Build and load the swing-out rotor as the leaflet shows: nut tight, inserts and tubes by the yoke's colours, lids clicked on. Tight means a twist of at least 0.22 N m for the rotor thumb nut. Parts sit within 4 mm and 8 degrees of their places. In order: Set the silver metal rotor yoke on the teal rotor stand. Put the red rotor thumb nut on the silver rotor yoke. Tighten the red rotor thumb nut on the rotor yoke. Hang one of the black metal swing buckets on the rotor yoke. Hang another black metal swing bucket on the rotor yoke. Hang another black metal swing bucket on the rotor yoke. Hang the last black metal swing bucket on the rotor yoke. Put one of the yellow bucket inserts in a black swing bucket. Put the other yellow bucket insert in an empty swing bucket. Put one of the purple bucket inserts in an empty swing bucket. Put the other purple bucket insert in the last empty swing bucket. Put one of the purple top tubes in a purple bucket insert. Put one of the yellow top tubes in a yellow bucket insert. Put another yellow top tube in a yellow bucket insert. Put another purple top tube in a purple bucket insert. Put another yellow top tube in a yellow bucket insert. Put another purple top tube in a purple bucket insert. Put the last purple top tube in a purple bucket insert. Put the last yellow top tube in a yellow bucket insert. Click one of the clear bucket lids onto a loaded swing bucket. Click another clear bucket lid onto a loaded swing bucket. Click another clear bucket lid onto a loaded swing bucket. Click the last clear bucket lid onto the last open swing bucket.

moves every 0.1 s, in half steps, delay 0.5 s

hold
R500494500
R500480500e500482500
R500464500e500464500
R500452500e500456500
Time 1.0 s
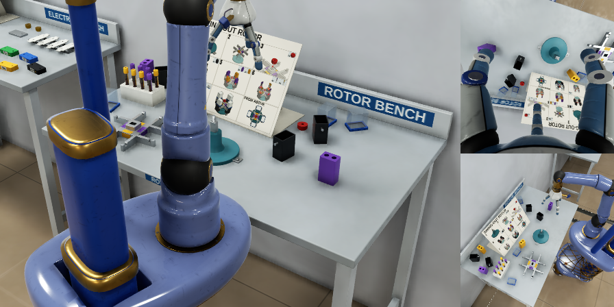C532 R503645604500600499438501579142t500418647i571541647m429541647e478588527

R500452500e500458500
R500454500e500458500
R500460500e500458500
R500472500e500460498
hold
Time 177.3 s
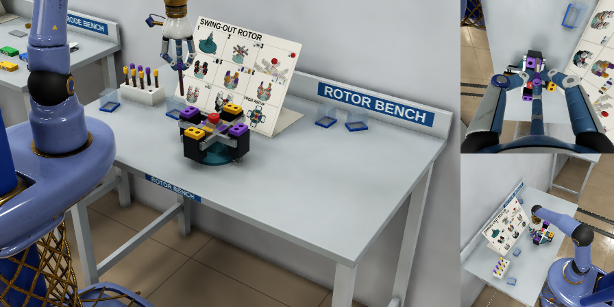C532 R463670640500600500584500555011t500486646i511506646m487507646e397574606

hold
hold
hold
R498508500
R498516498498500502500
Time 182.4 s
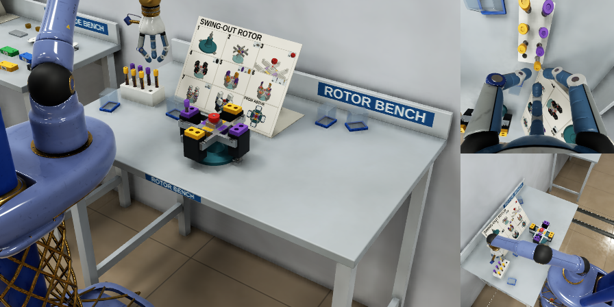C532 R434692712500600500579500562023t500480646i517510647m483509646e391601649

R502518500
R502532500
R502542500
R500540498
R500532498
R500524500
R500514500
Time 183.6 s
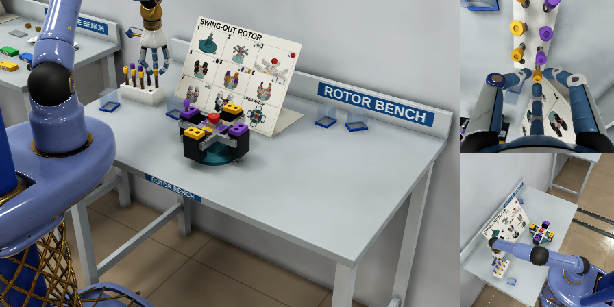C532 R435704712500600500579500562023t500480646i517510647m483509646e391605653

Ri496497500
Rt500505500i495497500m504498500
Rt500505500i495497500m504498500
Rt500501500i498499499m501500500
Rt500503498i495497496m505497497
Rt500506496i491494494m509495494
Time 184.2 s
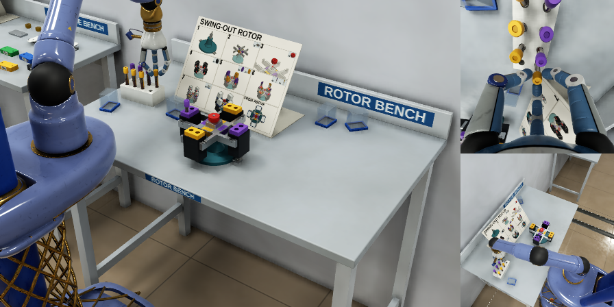C532 R435704712500600500579500562016t500484646i514508647m486508646e391606653

R500498500t500508495i489493493m511494493
R500486500t500508496i489494494m510495494
R500470500m509495495
R500450498
R501434496
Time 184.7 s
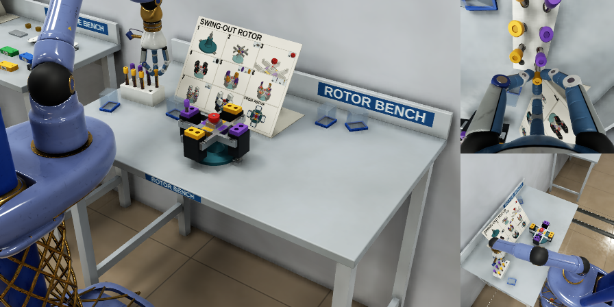C532 R435704712500600500579500562012t500486647i512507646m487507646e391605653

R504430481
R505434460
R507450433500498500500
R511464411
R512474399498498500500e490448437
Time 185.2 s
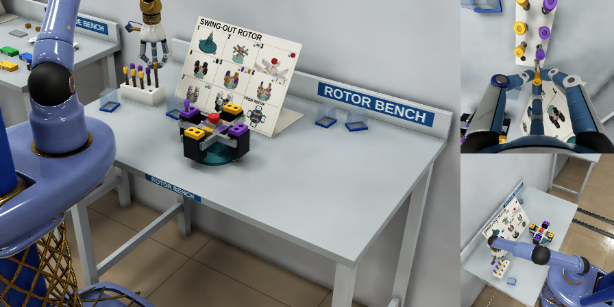C532 R435696712500600500579500562011t500486646i512507646m488507646e391603651

R514480396498496498500
R513484395
R517482394496498501500
R521482395
R526482396498498500500
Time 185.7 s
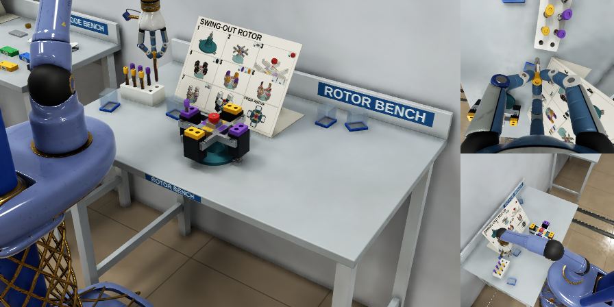C532 R437682692500600501578499563011t500486646i512507646m488507646e389587634

R530482399
R537482399498496498500
R541482401
R546482404496498501500
R550482405496498501500
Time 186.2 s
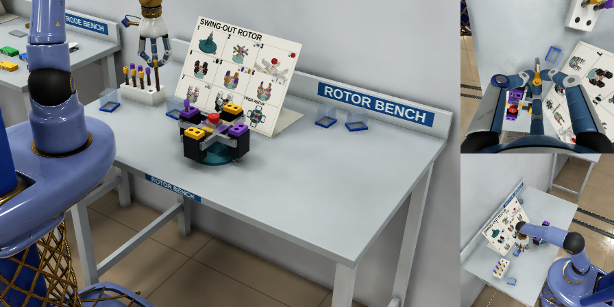C532 R442677663500600501576499565011t500486646i512507646m488507646e390576613

R555482406
R559482409498498498500
R562484410
R562488410498498498500
R559496415498496498500
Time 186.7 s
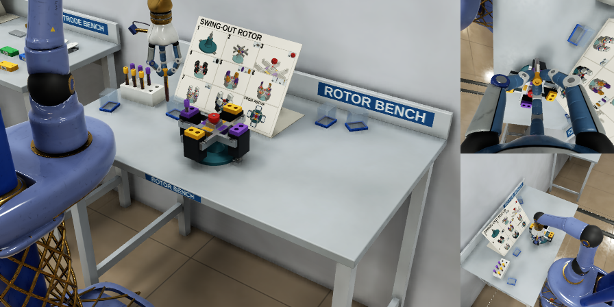C532 R453672637499600501574500567011t500486646i512507646m488507646e393572596

R551510425
R537524447498498500500
R522528470e523512538
R510524488e512508524
Re504502509
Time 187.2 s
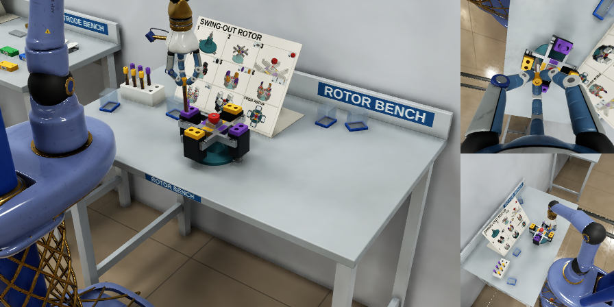C532 R469668612500600500573500569011t500486646i512507646m488507646e396572595

R500504498500500498500
hold
hold
hold
R500506500
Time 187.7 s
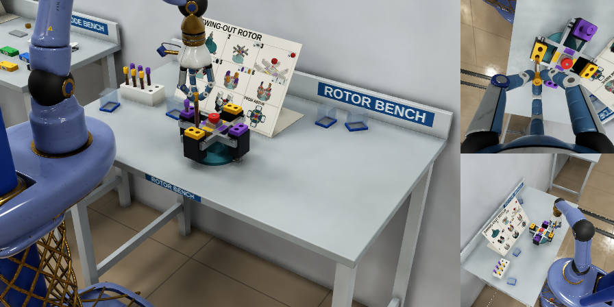C532 R474674604499600500572501569011t500487646i512507646m488507646e402575603

R500516500i490494495
R500524500
R500528500
R500538500
R500546500
R500546500
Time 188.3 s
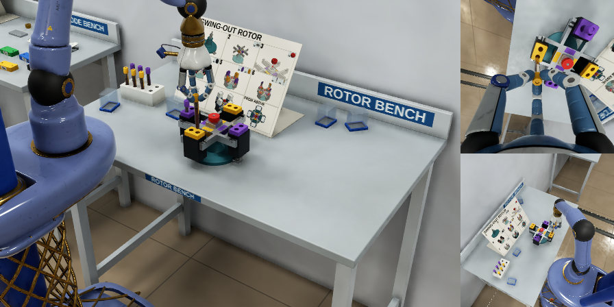C532 R474675604500600500572500569011t500487646i512507646m488507646e402575603

R500544500
R500536500
R500528500502500500500t500506497i493495496m507496496
R500520500t500502499i497498499m502499499
R500512500t500499500i501500500m499500500
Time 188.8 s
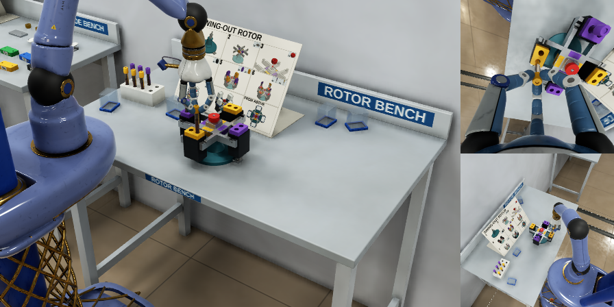C532 R474686604499600500572501569011t500486646i512506646m488507646e407578609

R500506500t500499500i501501500m499501500
Rt500498500i502501500m499501500
Rt500498500i502501500m498501500
Rt500497500i502501500m498501500
R500496500i503502500
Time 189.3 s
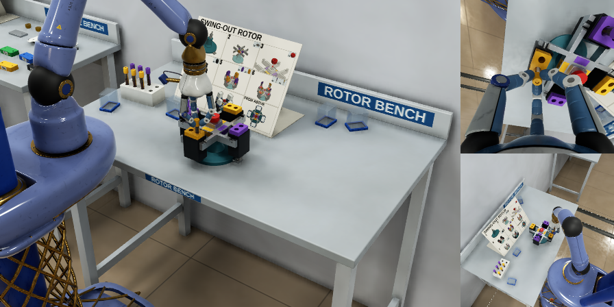C532 R474694604499600500572500569012t500486646i512506646m487507646e411580612

R500486500t500498500m499501500
R498474502m499501500
R492456518t500499500
R482446537e453482484
R467462563500498500500m499501501
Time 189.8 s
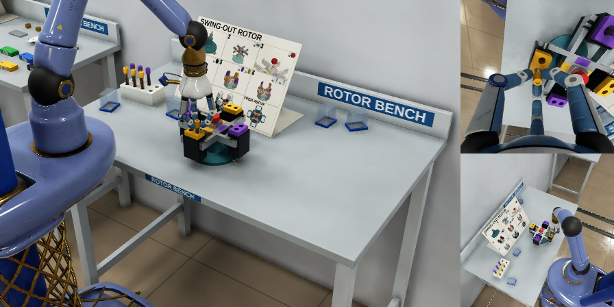C532 R474695604500600500572500569019t500482646i515508647m485508646e412580612

R457484583
R453498593
R454502595500498502500
R454504595
R452506595500498500500
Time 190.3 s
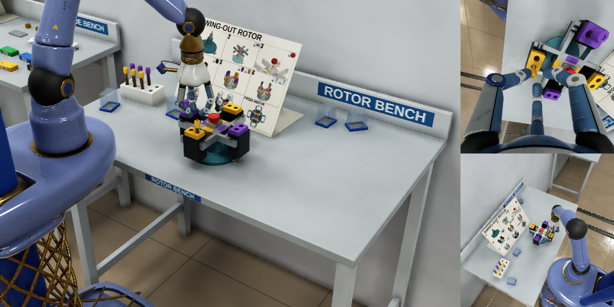C532 R471684610500600501572499569022t500481646i517510647m484509646e402576608

R452504595500498500500
R453504593502496502500e479512535
R453504593
R454504595
R453504593
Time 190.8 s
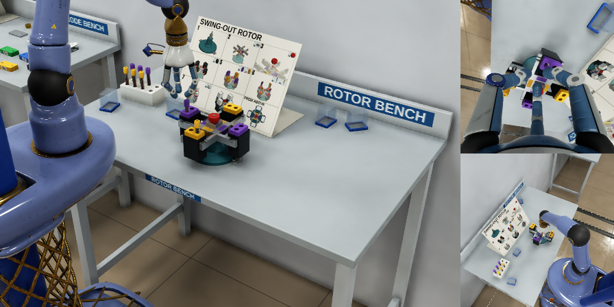C532 R459684635500600500571500571023t500481646i517510647m483510647e395576611

R453506593502498502500
R453506593
R455504592500498500500
R453504593500496500500
R454504595e476532548
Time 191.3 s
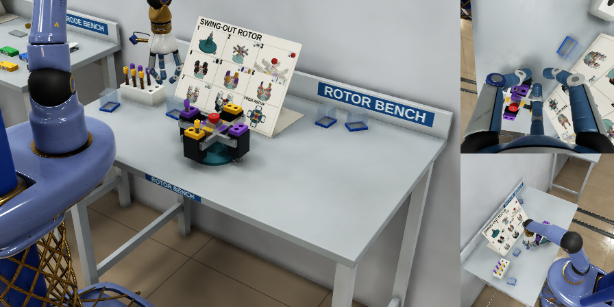C532 R447685659500600500570500572023t500481646i517510647m483510647e390579620

R455504592e478536548
R456506588502498500500e483536545
R463512574e488534540
R472516558502498502500e493530532
R483518535
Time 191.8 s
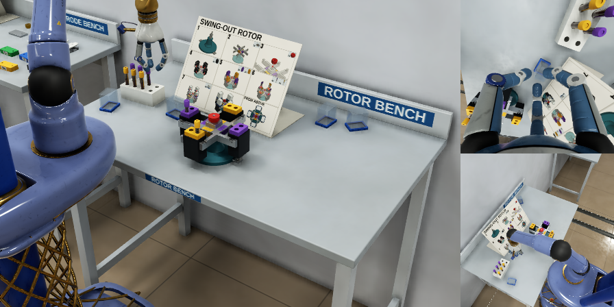C532 R433687687500600499568501573023t500481646i517510647m483510647e384588635

R493518516
R499510504
hold
hold
hold
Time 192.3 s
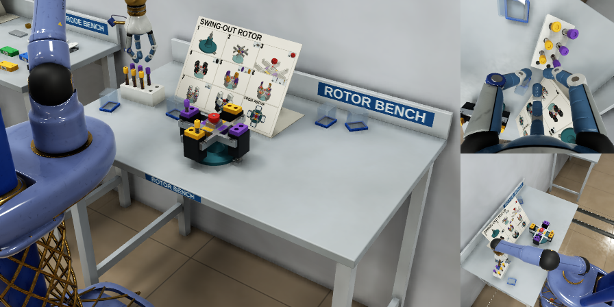C532 R423690707500600499567501574023t500481646i517510647m483510647e381597646

hold
R500508500
R500520500
R500534500
R500542500
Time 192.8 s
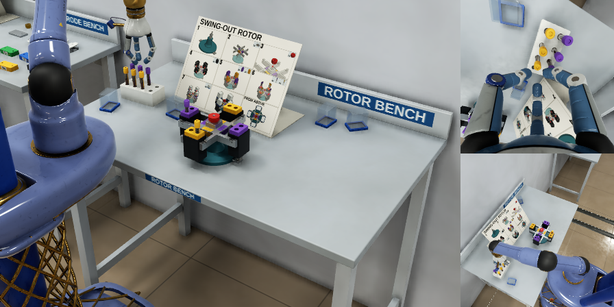C532 R423692708500600500567500574023t500481646i517510647m483510647e381597646

R502540500
R502532500
R500522498
R500512500
R500506500
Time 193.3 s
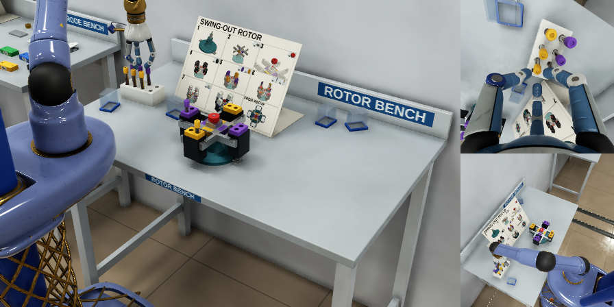C532 R422699708500600500567501574023t500481646i517510647m483510647e381600648

hold
hold
hold
Rt500504501i496498500m505497500
hold
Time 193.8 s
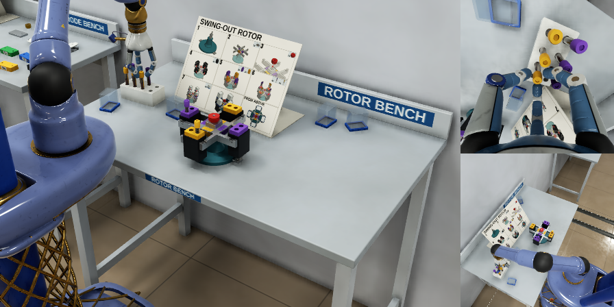C532 R423704708500600500567500574023t500481646i517510647m483510647e382602650

Rt500505500i496498500m505497500
Rt500506500i495497500m505497500
Rt500506500m505497500
Rt500502499i497498498m504498498
Rt500505496i493496495m508495494
Rt500508495i488493493m512493492
R500492500t500509495
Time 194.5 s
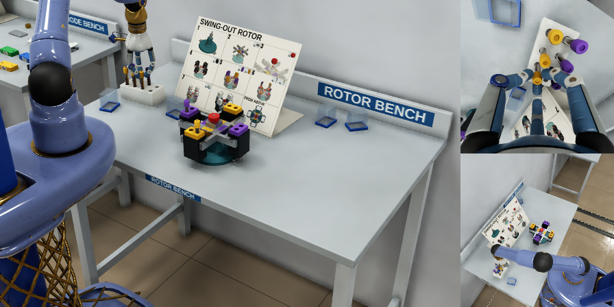C532 R423704708500600500567500574014t500485647i514508647m487508647e382602650

R500480500i489494494m510494494
R500462500i489495494
R500442500t500508496
R502434491500498500500
R509432477500496500500
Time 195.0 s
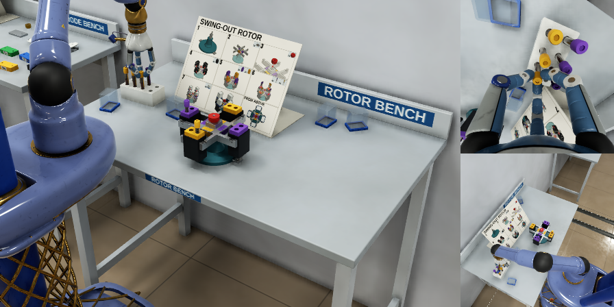C532 R423704708500600500567500574011t500486647i513507646m489507646e382602650

R521442458500494500500e499464461
R533456435498490500500
R537468420498486500500
R543476410500486498500
R544482406498486498500
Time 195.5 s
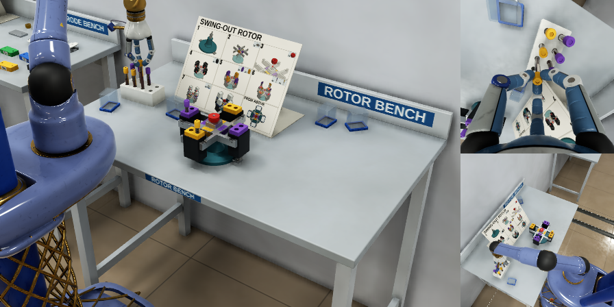C532 R423691707500600500566500575011t500487646i512507646m489507646e382594643

R544484406498484500500
R546482405498484500500
R544482406498484498500
R544482406498484498500
R544482406498486500500
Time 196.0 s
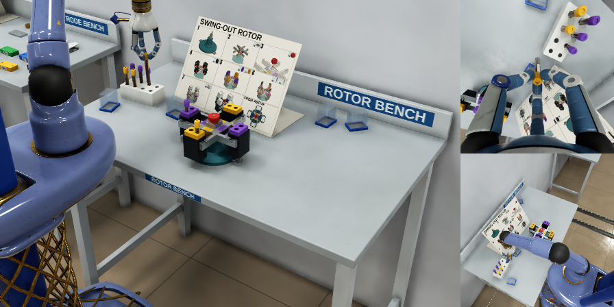C532 R431681690500600501559499581011t500487646i512507646m489507646e384585632

R545482408498486500500
R545482408498484498500
R546482405498484498500
R544482406498486500500
R546482405498486498500
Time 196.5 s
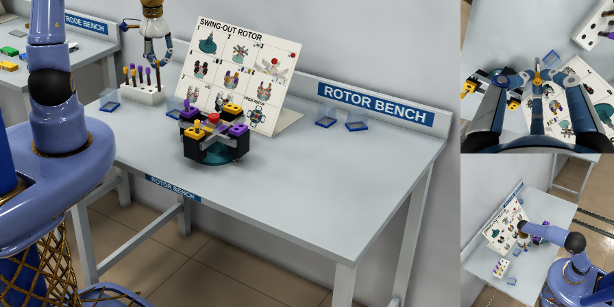C532 R444676662500600501544499590011t500487646i512507646m488507646e391575611

R544484406498484498500
R544488406498484498500
R545492408498484498500
R541504419498484500500
R533520435498484500500
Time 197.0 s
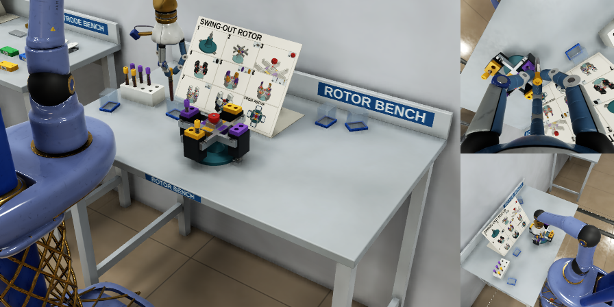C532 R456671636500600501531499595011t500487646i512507646m488507646e394572596

R521528458498488498500e513506532
R510524479498494498500
R503516493498496498500
hold
hold
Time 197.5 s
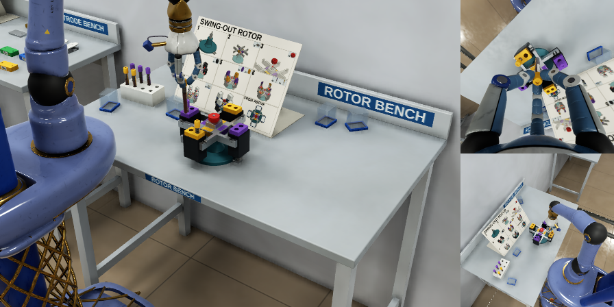C532 R467670612499600501516499599011t500487646i512507646m488507646e397572595

hold
hold
hold
R500508500
R502518500
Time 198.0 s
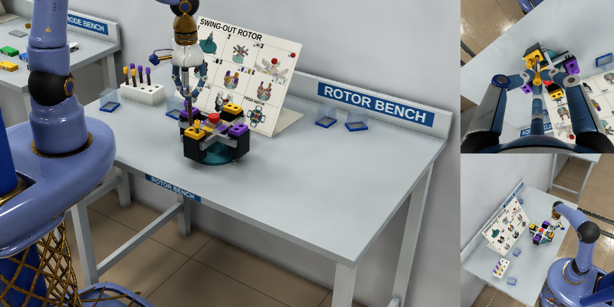C532 R469674608500600500511500599011t500487646i512507646m488507646e398573599

R502524500
R500530498
R500538498
R500544500
R500544502
R500542500
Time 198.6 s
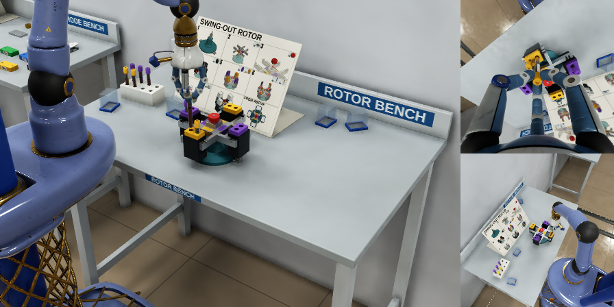C532 R469676608500600500511500599011t500487646i512507646m488507646e399574600

R500536498
R500526500502500500500t500506498i492496496m508495496
R500518500t500502499i497499499m503498499
R500512500t500499500i501500500m499500500
Ri501501500m499501500
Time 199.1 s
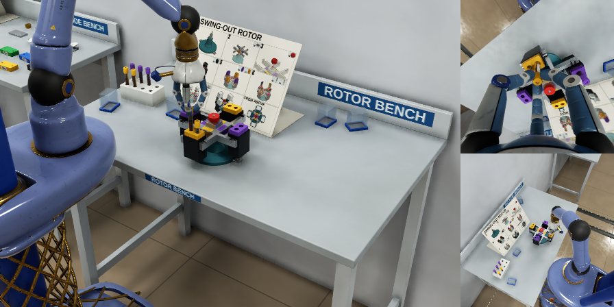C532 R469688608500600499511501599011t500487646i512507646m488507646e405577609

Rt500498500i501501500m499501500
Rt500498500i502501500m498501500
Rt500496500i503502500m497502500
hold
hold
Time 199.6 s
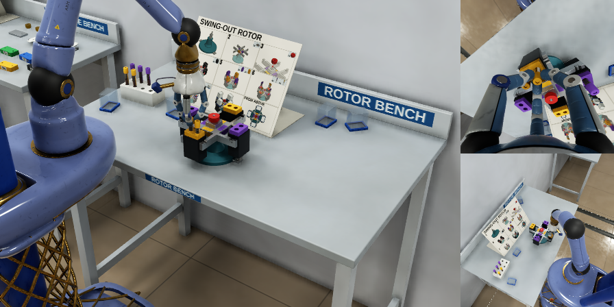C532 R469694608500600500511500599014t500485647i513508647m487507647e408578611

R500488500t500499500m498501500
R498472502t500499500
R491456516500504500500
R484446538500508500500
R476460565500512500500e464490494
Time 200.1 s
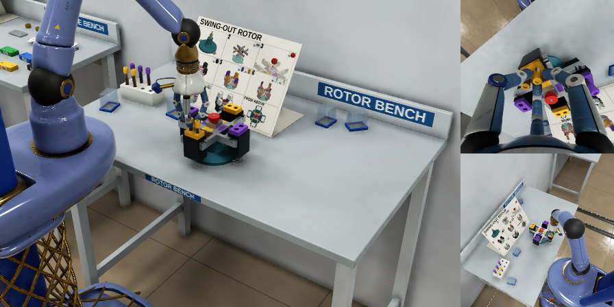C532 R469694608500600500511500599021t500482647i516509647m484509647e408578611

R466484588500518502500e471498515
R461498599498520502500
R461502599500520502500
R460504597502520502500
R460506597502520502500
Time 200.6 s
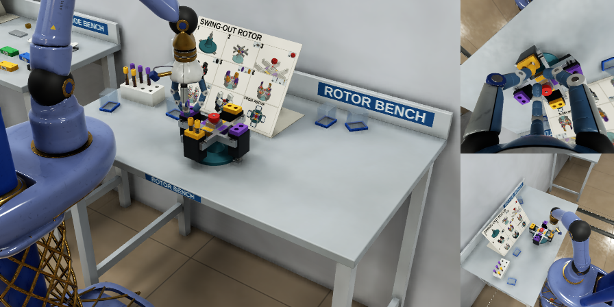C532 R467684614501600501515499599024t500480647i517510647m483510647e399575606

R461506599500520500500
R462506597502518500500
R462504597502518502500e475522551
R460504597502520502500
R461506599502520500500
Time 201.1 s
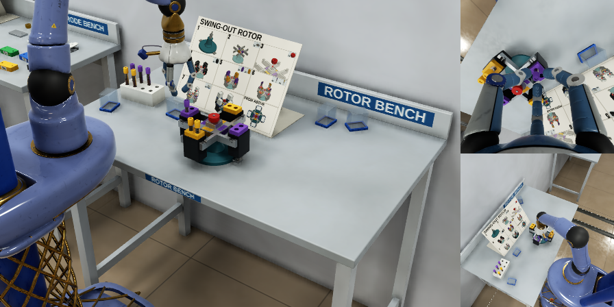C532 R457684640500600500534500594024t500480647i517510647m483510647e394577615

R462506597502520500500
R464504594502520502500
R462504597502520502500
R462504597502518500500
R462506597502518500500e481544551
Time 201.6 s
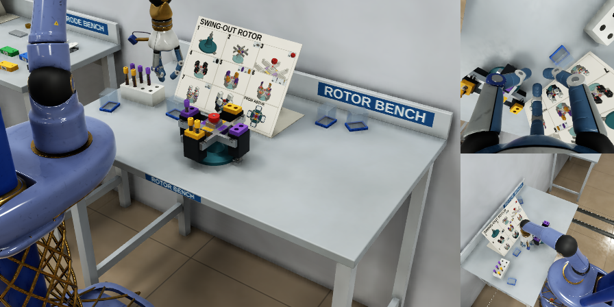C532 R447685664500600499549501587024t500480647i517510647m482510647e388582626

R464506594502520502500e483548551
R465506592502518502500
R471510578502516502500
R479516560502516500500
R488520538502512500500
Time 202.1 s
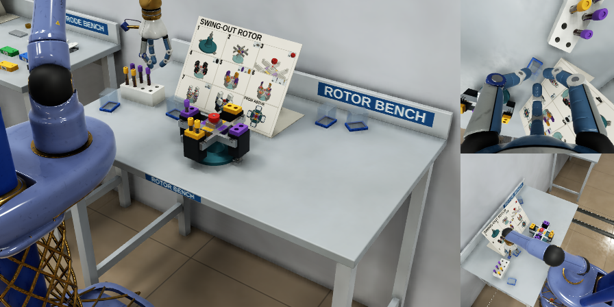C532 R436687694500600499566500575024t500480647i517510647m482510647e381594643

R496518517502506500500
R501510504
hold
hold
hold
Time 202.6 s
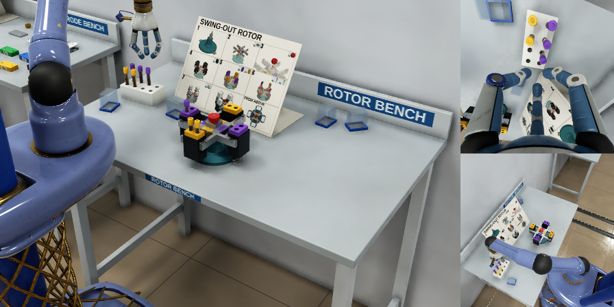C532 R428689714500600499577500564024t500480647i517510647m482510647e380604652

hold
R500510500
R500520500
R500532500
R500542500
R500540500
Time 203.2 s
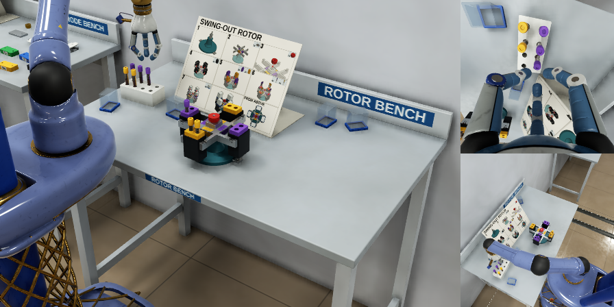C532 R427692716500600500578500562024t500480647i517510647m482510647e380606654

R500532500
R500522500
R502514500
R502508500
hold
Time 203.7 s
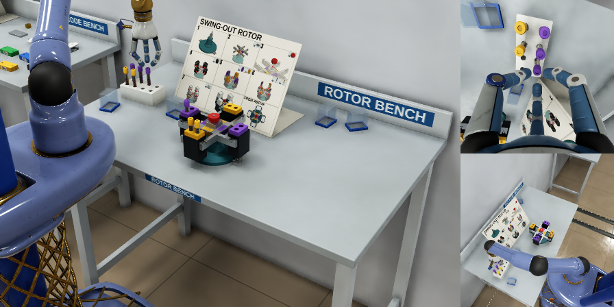C532 R427700716500600500578500562024t500480647i517510647m482510647e380609656

hold
hold
Rt500505500i496497500m505497500
hold
Rt500505500i495497500m505497500
